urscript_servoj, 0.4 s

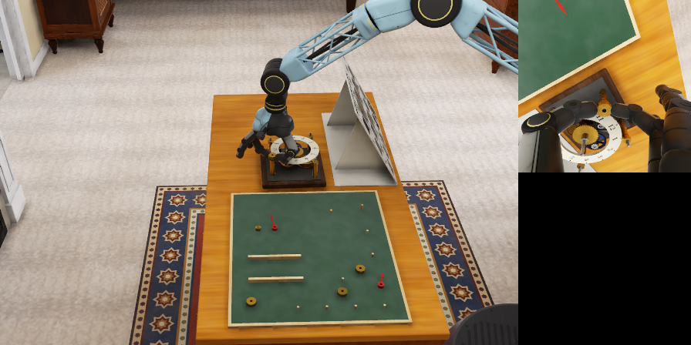R joints 14 60 13 70 -15 49 19, 893 -113 90, 5 -1 -100, 95 -30 5, 19, tips 0 -23 157, 30 94 176, 0 19 160, -30 95 176. Torso joints 603. Camera 600 1388 1205, 17 -78 -61, -98 -21 -1
servoj([0.2526, 1.0517, 0.2196, 1.2200, -0.2594, 0.8554, 0.3236])
rq_move(223)
set_thumb([0.000, -0.023, 0.157])
set_index([0.030, 0.094, 0.176])
set_middle([0.000, 0.019, 0.160])
set_ring([-0.030, 0.095, 0.176])
set_torso([0.603])

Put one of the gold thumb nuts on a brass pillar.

servoj([0.2105, 1.0498, 0.1539, 1.2161, -0.2018, 0.8520, 0.5660])
rq_move(248)
set_thumb([0.000, -0.019, 0.156])
set_index([0.030, 0.095, 0.176])
set_middle([0.000, 0.010, 0.155])
set_ring([-0.030, 0.096, 0.175])
